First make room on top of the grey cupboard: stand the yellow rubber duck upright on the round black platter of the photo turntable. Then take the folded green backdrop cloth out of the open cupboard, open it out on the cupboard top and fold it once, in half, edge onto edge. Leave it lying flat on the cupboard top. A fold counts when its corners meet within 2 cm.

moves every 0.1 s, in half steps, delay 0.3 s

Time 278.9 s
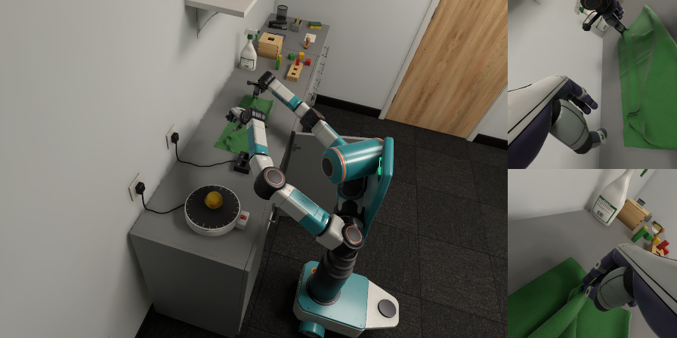C547 R530794665486599504501496600000t515544620i525556621m506557622r492529569l483531560e599768587 L503766565458590512515520403036t515478622i521427623m504427623r487427619l472425608e539740456

Ri499500500r500501502l500501502
Rt500501500l500501502
hold
hold
Rl500500501
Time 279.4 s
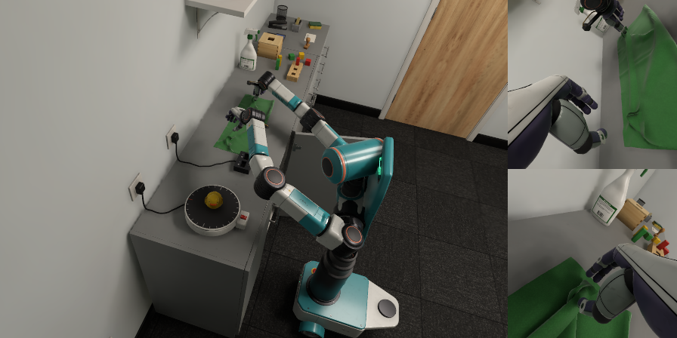C547 R530794665486599504501496600036t515522622i524573623m506573623r491531578l482532569e599768587 L503766565458590512515520403036t515478622i521427623m504427623r487427619l472425608e539740456

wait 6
R496494500501500503500
R490486503502498507500
R485478505503496510500
R483476506505496510500
R485474505505496510500
R490472505505494510500
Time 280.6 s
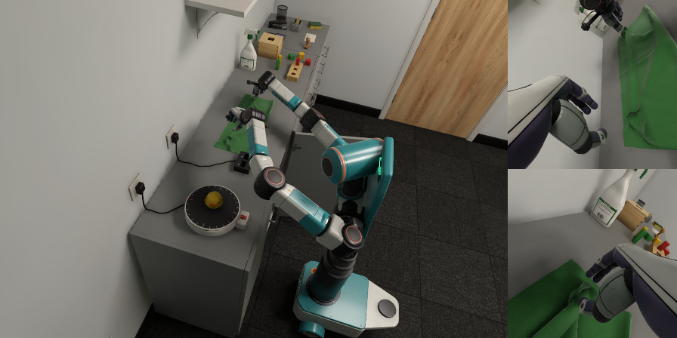C547 R529793666483598505501495600035t515523622i524573623m506573623r491531578l482532570e599768587 L503766565458590512515520403036t515478622i521427623m504427623r487427619l472425608e539740456

R502468501506490511500e534500517
R522466493506484507500
R541464488506478502500
R549464484506476500500
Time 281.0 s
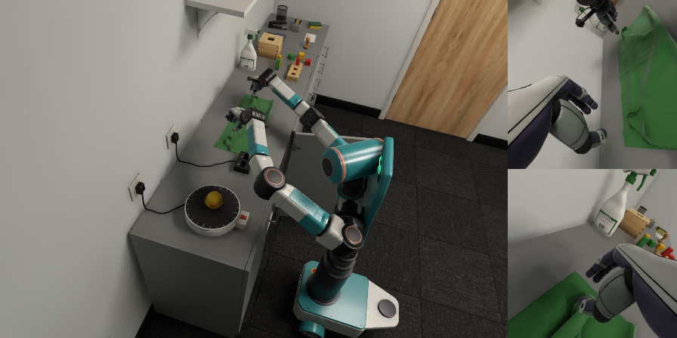C547 R526788667475597507498492600035t515523622i524573623m506573623r491531578l482532570e599766586 L503766565458590512515520403036t515478622i521427623m504427623r487427619l472425608e539740456

R549468484507480498500
R541474488505482498500
R529482492503486499500
R515490495
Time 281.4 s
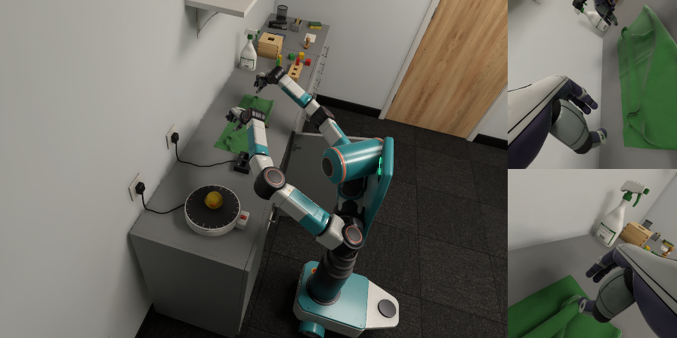C547 R532780665471595508483486598035t515523622i524573623m506573623r491531578l482532570e614768592 L503766565458590512515520403036t515478622i521427623m504427623r487427619l472425608e539740456

hold
hold
hold
hold
